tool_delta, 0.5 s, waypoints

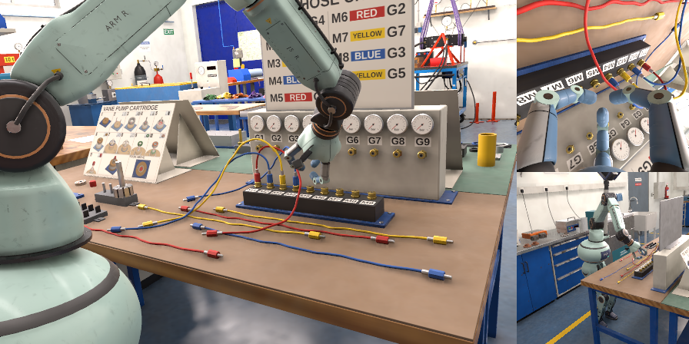R 98 260 967, -19 75 64, -32 -66 68, 21, tips 0 -19 133, 16 9 132, -16 9 132. Base. Camera 1179, -2 25 97, 100 9 0

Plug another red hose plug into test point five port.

R493445443557509467501t500500500i500500500m500500500 B500500500
